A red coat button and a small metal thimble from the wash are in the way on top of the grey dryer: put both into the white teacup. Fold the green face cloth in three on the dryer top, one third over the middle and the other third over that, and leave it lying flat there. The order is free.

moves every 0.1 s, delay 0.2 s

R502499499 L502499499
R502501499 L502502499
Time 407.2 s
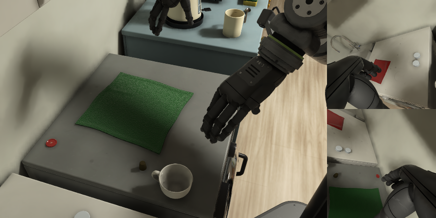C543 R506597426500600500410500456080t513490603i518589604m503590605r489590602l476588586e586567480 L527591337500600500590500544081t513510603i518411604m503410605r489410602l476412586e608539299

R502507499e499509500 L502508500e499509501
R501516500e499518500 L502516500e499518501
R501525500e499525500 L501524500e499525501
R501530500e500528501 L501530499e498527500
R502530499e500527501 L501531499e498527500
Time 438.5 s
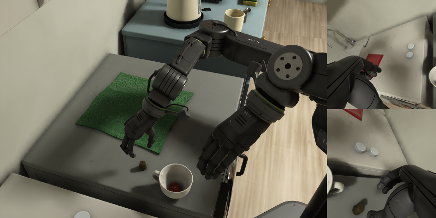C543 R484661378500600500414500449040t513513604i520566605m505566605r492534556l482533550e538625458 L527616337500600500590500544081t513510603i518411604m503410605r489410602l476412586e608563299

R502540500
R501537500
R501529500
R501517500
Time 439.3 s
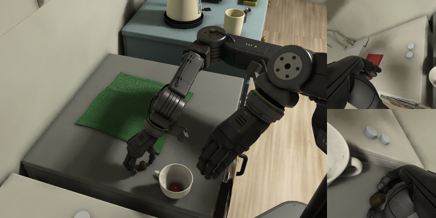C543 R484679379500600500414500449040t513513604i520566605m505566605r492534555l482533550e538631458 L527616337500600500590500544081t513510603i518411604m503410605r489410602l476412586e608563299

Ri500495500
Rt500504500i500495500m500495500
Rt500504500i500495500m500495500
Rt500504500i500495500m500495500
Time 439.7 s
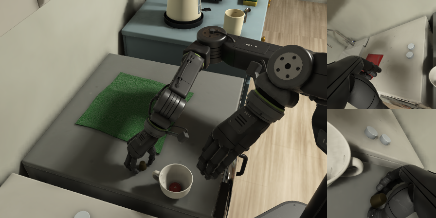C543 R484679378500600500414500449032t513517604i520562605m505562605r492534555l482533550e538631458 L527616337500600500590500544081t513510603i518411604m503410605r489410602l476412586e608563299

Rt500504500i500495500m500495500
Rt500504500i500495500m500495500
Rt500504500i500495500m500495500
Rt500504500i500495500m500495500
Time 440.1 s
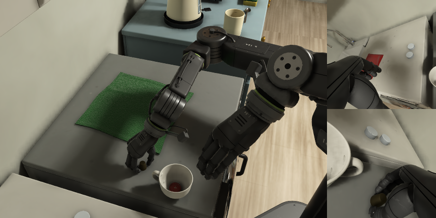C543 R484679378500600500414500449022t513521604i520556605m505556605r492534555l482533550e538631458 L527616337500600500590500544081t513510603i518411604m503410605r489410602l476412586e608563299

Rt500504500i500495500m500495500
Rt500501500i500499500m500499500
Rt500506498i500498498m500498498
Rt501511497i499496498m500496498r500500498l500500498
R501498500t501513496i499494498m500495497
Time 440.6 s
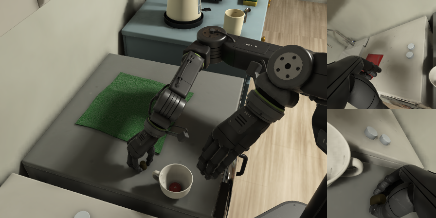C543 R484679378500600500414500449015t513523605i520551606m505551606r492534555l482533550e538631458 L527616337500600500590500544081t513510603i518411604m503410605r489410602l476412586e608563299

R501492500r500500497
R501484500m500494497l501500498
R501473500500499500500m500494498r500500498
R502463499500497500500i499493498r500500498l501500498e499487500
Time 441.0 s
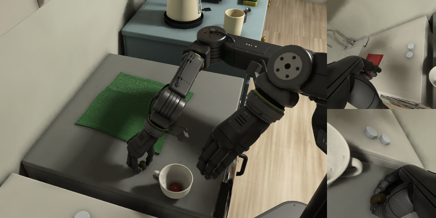C543 R484679378500600500414500449013t513525604i520551605m505551605r492534553l482533548e538630458 L527616337500600500590500544081t513510603i518411604m503410605r489410602l476412586e608563299

R508454494500496500500e499484497
R516451487500495500500r500500498l500500498e497482495
R529460477500495500500e494488491
R540474468501495500500i499494498r500500498l500500498e491492486
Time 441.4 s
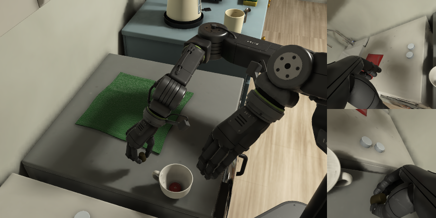C543 R484667378500600500415500447013t513525604i520551605m505551605r492534551l483533546e538626458 L527616337500600500590500544081t513510603i518411604m503410605r489410602l476412586e608563299

R544487464500495500500e490494484
R542495466500495500500
R535498472500494500500
R527499479500495499500r500501499l500501499
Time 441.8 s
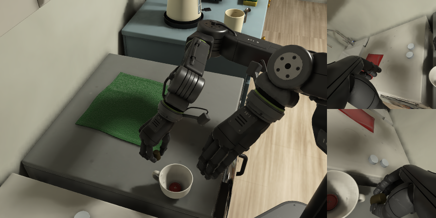C543 R496656368500600500419500442013t513525604i520550605m505551605r492533549l482533544e536623454 L527616337500600500590500544081t513510603i518411604m503410605r489410602l476412586e608564299

R517500487500496499500
hold
hold
Rr499501499l500501500
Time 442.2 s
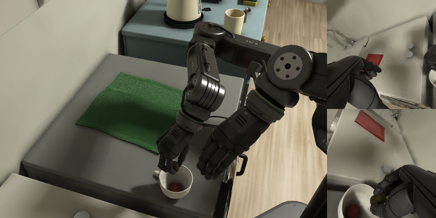C543 R506656360500600500423500437013t513525604i520550605m505551605r492534548l482534543e533622450 L527616337500600500590500544081t513510603i518411604m503410605r489410602l476412586e608564299

hold
R501500500
R500507500
R499515500
R499523500
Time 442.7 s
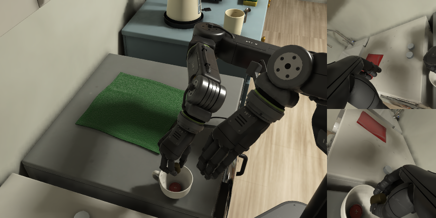C543 R506657360500600500423500436013t513525604i520550605m505551605r491535547l482535543e533622449 L527616337500600500590500544081t513510603i518411604m503410605r489410602l476412586e608564299

R499527500
R500525500
R501519499t501509498i499495498m500496498r500501500
R502511500t500503499i500498499m500498499
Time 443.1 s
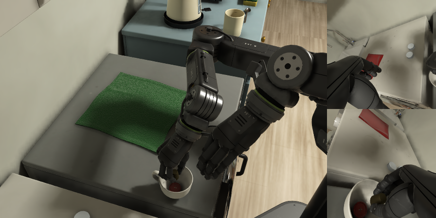C543 R505665360501600500423501436013t513525604i520550605m505551605r491535547l482535543e533625450 L527616337500600500590500544081t513510603i518411604m503410605r489410602l476412586e608564299

Rt500499500i500501500m500501500r500499500
R501501500t500499500i500502500r500499500
Rt500499500i500502500m500502500
Rt500498500i500503500m500503500
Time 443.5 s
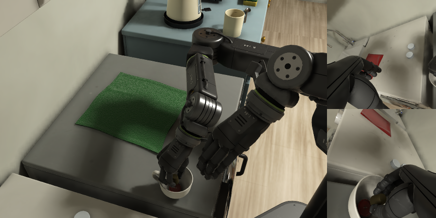C543 R506669360500600500423500436016t513523604i521552605m505552605r491535547l482535543e533627450 L527616337500600500590500544081t513510603i518411604m503410605r489410602l476412586e608564299

Rt500497500i500503500m500503500
Rt500498500i500504500m500504500r500500501l500500501
Rt500499500l500499502
Rt500501500m500503500r500500502
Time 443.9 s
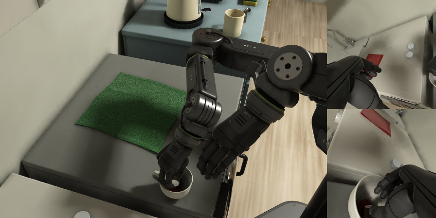C543 R505669360500600500423500436020t513521604i521555605m505555605r491535547l482535543e533627450 L527616337500600500590500544081t513510603i518411604m503410605r489410602l476412586e608564299

hold
hold
hold
hold
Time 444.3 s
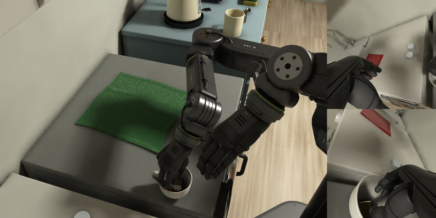C543 R505669360500600500423500436023t513522604i521557605m505557605r491534549l482534545e533627450 L527616337500600500590500544081t513510603i518411604m503410605r489410602l476412586e608564299

hold
hold
hold
hold
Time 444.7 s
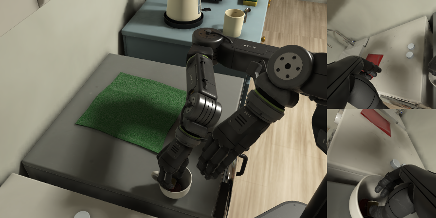C543 R505669360500600500423500436022t513522604i521557605m505557605r491535550l482534545e533627450 L527616337500600500590500544081t513510603i518411604m503410605r489410602l476412586e608564299

R501488500
R502477503
R504467514500503501500
R506466528500506501500r500500502l500500501
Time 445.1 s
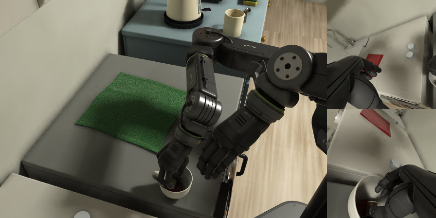C543 R505667360500600500423500436023t513522604i521557605m505558605r491535550l482534545e533627450 L527616337500600500590500544081t513510603i518411604m503410605r489410602l476412586e608564299

R509476547500509501500i499500500m500499500l501499502
R511488562500512501500t500497500i499503500m500502500l501499503
R513497572500514501500r500500502
R514501574500515500500m500502500l500499502
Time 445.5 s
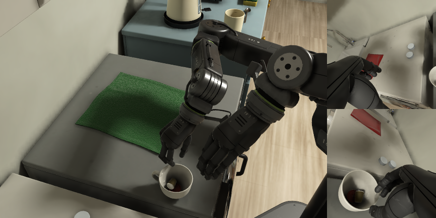C543 R507657371499600500418499442023t513522604i520557605m505558605r492534551l482533546e538624457 L527616336500600500590500544081t513510603i518411604m503410605r489410602l476412586e608564299

R514502574500515500500r500500502
R514502574500515500500r500500502l500500502
R514502575501514500500e572506539
R514502575501515500500e575509531 Le499502501
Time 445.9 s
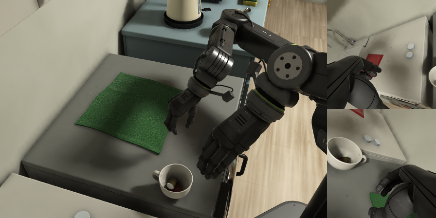C543 R512657397498600499409497458028t513519604i520560605m505560605r492534553l482532549e557625476 L527616337500600500590500544081t513510603i518411604m503410605r489410602l476412586e608564299

R514503575501515500500r500500501e575510523
R514502575500515501500e575511515
R514502575500515501500r500499501
R514503573500515501500
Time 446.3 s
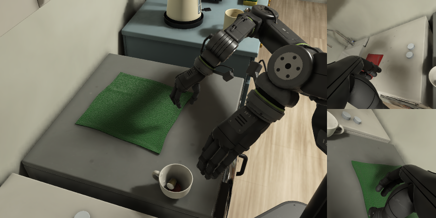C543 R516658424497600499403497475028t513519604i520560605m505560605r492534555l482533550e583627488 L527615337500600500590500544081t513510603i518411604m503410605r489410602l476412586e608564299

R512507567501515501500
R511512558501515500500e543507496
R508519540501515501500
R505523522500514501500
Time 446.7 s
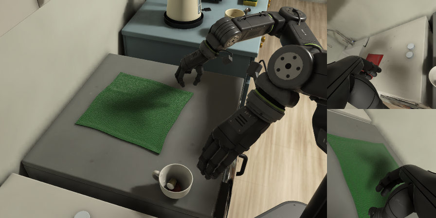C543 R521660449495600499400495493028t513519604i520560605m505560605r492533556l482533550e608630490 L527615337500600500590500544081t513510603i518411604m503410605r489410602l476412586e608564299

R503518508
hold
R501502499501501500500
hold
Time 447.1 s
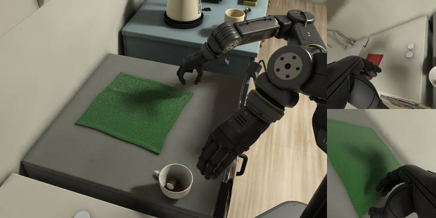C543 R522667458495600500400495507028t513519604i520560605m505560605r492533556l482533550e616632489 L527616337500600500590500544081t513510603i518411604m503410605r489410602l476412586e608564299

hold
R501507499
R501515499
R501524499
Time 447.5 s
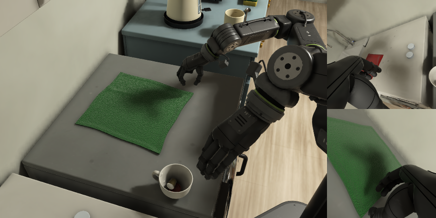C543 R522668458495600501400495508028t513519604i520560605m505560605r492533556l482533550e615632489 L527616337500600500590500544081t513510603i518411604m503410605r489410602l476412586e608564299

R500527500
R501524500
R501518499t500503500i500497500m500497500e500505500
R501510499t500505500i500495500m500495500e500505500
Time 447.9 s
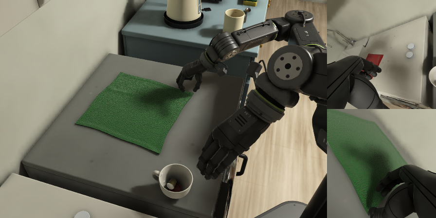C543 R522676457495600501400495508028t513519604i520560605m505560605r492533556l482533550e616632489 L527616337500600500590500544081t513510603i518411604m503410605r489410602l476412586e608564299

R499504500m500495500
R499502500t500505500i500495500m500495500
R498502500t500504500i500495500m500495500
R498502500t500504500i500495500m500495500
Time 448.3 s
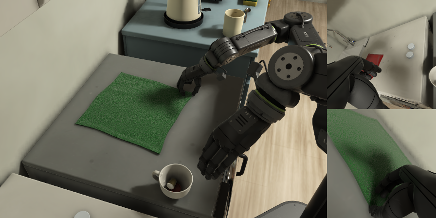C543 R521679457494600501400494508020t513523604i520556605m505556605r492533556l482533550e615634489 L527615336500600500590500544081t513510603i518411604m503410605r489410602l476412586e608564299

R498502500t500505500i500495500m500495500
R499502500t500505500i500495500m500495500
R499502500t500505500i500495500m500495500
R499502500t500505500i500494500m500495500
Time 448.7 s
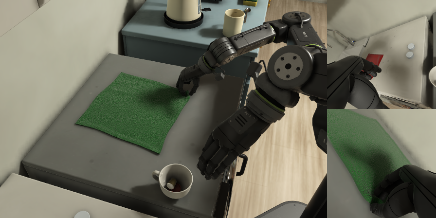C543 R520679457494600501400494508011t513527605i520551605m505551605r492533556l482533550e614634489 L527616337500600500590500544081t513510603i518411604m503410605r489410602l476412586e608564299

R499502500t500506500i500494500m500495500
Rt500507499i500493499m500494500
R499503500t500505499i500498499m500494500
Rt500505498i500497499m500498499
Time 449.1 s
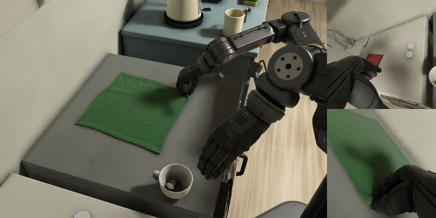C543 R519679458494600501400494508004t513529606i520546606m506547606r492533556l482533550e613634489 L527616337500600500590500544081t513510603i518411604m503410605r489410602l476412586e608564299

Rt500512497i499495499m499496498r500500499
Rt501518494i498492497m499495496r500500497l500500498
Rt501521492i497491496m499493496l501500498
hold
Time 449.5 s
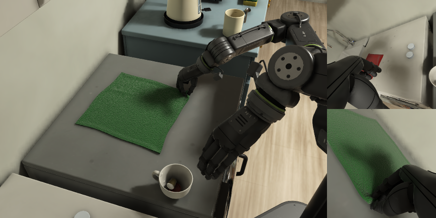C543 R519679458494600501400494508002t513529606i520543606m505545605r492533555l482533550e612634489 L527615337500600500590500544081t513510603i518411604m503410605r489410602l476412586e608564299

R501502500r500500498l501501498
R500496501500501500500t502519493r500500498
R499490501r500500498l500500498
R496483502500502500500r500500498l500500498
R493478504r500500498
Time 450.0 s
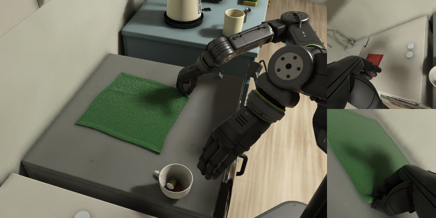C543 R519679458495600501400494508001t513531605i520544606m505544605r492534552l483533547e612634489 L527616337500600500590500544081t513510603i518411604m503410605r489410602l476412586e608564299

R489476506500502500500r500500498l500500498e487499501
R484477508r500501498
R478479511500502500500l500501498
R473482513
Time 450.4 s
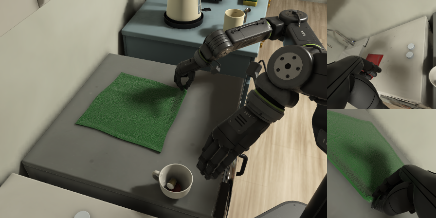C543 R516671459495600501401495510001t513531605i520544606m505544605r492533549l482533545e608633490 L527615336500600500590500544081t513510603i518411604m503410605r489410602l476412586e608564299

R469486515500502500500r500501499
R467491517l500501499
R466498517501502501500
R467504517501502501500r500501499
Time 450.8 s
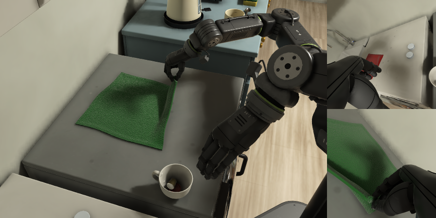C543 R507666464496600500401496512001t513531605i520544606m505544605r492534548l482534543e602631490 L527616337500600500590500544081t513510603i518411604m503410605r489410602l476412586e608564299

R470512515501502501500
R474518514500503501500e479501497
R480525510e483503497
R487527507501502501500
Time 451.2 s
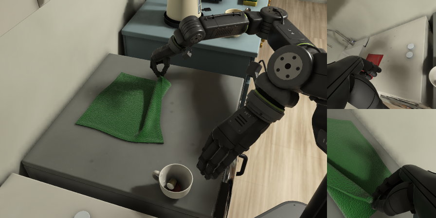C543 R495667470496600500401496514001t513531605i520544606m505544605r492536547l482535542e592630490 L527616337500600500590500544081t513510603i518411604m503410605r489410602l476412586e608564299

R494520503
R499510501501501501500
R501502500t502519493
hold
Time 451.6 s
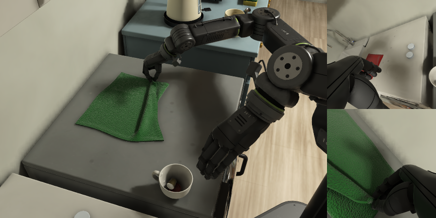C543 R489676473496600501401495516001t513531605i520544606m505544605r492536547l482535542e587630489 L527616337500600500590500544081t513510603i518411604m503410605r489410602l476412586e608563299

hold
R500499500i498491497
R499499501t501512495i499496498m500498498r500500501l500500501
R498499501t500500499i500506500m500507500r500499505l500499502
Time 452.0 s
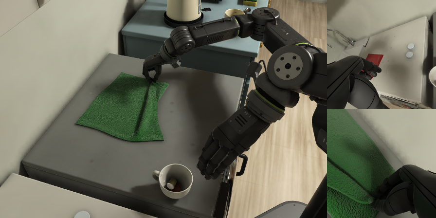C543 R489677473495600501402495517001t512531605i520544606m505545605r492536547l482535542e587630489 L527616337500600500590500544081t513510603i518411604m503410605r489410602l476412586e608563299

R497499501t500491499i500513500m500512500r500497506l501497505
R497499501t500489500i500513500m500512501r500499507l501498506
R498499501t500489500i500510499
R498499501t500495500i500504499
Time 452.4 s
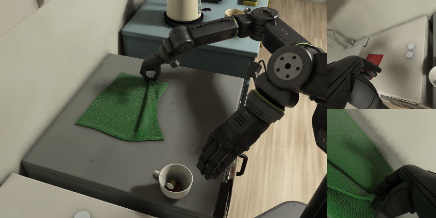C543 R487677473495600501402495517012t513528604i520552606m505553605r492534552l482533546e586630489 L527616337500600500590500544081t513510603i518411604m503410605r489410602l476412586e608563299

R498497501t500499500i500501500l500500501
R497487501t500499500i500501500m500502500l500500501
R496476499
R497467486500498500500
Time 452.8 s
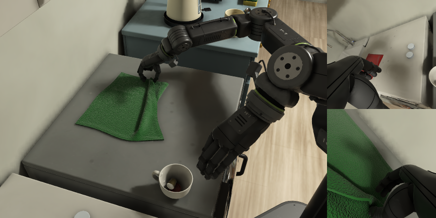C543 R486676474495600501402495517025t513520604i520559605m505558605r492534555l482533549e585630489 L527616337500600500590500544081t513510603i518411604m503410605r489410602l476412586e608563299

R500465470500495500500
R506474449500493500500
R511486434500492500500e487501496
R515495425500492500500
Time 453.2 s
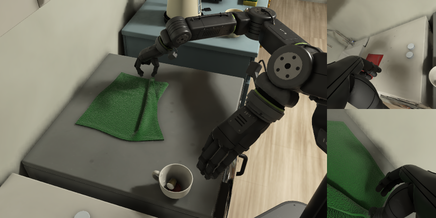C543 R485666468495600501401495513027t513519604i520559605m505560605r492534555l482533550e583629488 L527616337500600500590500544081t513510603i518411604m503410605r489410602l476412586e608563299

R516498422500492500500
R516499421499491500500
R516500422499491500500
R516501427499491499500
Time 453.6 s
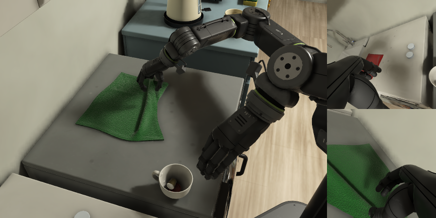C543 R489664442494600501400494504027t513519604i520559605m505560605r492534555l482533550e577628486 L527616337500600500590500544081t513510603i518411604m503410605r489410602l476412586e608564299

R514502434500492499500
R511507449499492500500
R508511465499492500500
R506510481
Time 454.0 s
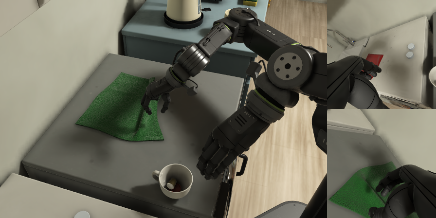C543 R494664417495600500400495493027t513519604i520559605m505560605r492534555l482533550e565626481 L527616337500600500590500544081t513510603i518411604m503410605r489410602l476412586e608564299

hold
hold
hold
hold
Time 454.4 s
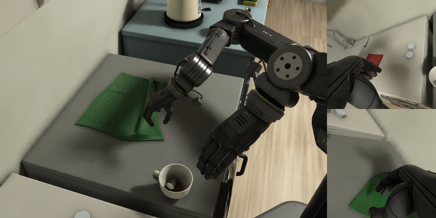C543 R495667410495600499401495487027t513519604i520559605m505560605r492534555l482533550e560626479 L527616337500600500590500544081t513510603i518411604m503410605r489410602l476412586e608564299

R501507498500501500500
R501516497500502500500
R502524497500503500500
R502526498500504501500
R502524498500504501500
